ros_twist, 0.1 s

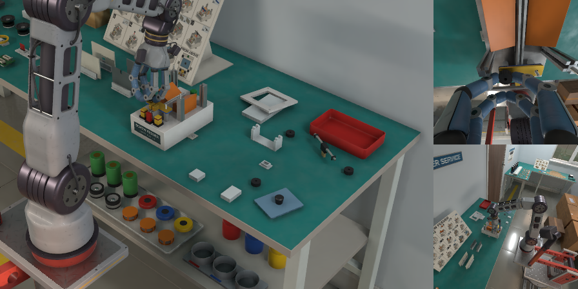R 679 62 119, -26 1 -96, -6 -100 0, 18, tips 18 -17 146, 18 17 146, -18 5 142, -18 -5 142. Base. Camera -389 -1053 1100, 62 51 -59, 64 -76 2

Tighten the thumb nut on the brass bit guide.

twist: {linear: {x: 0.000, y: 0.000, z: 0.000}, angular: {x: 0.00, y: 0.00, z: 0.00}}
gripper: {position: 0.000}
thumb: {thumb_x: -0.002, thumb_y: -0.088, thumb_z: 0.045}
index: {index_x: 0.000, index_y: 0.119, index_z: 0.069}
middle: {middle_x: 0.000, middle_y: 0.072, middle_z: 0.045}
ring: {ring_x: 0.000, ring_y: -0.073, ring_z: 0.045}
cmd_vel: {linear: {x: 0.000, y: 0.000}, angular: {z: 0.00}}
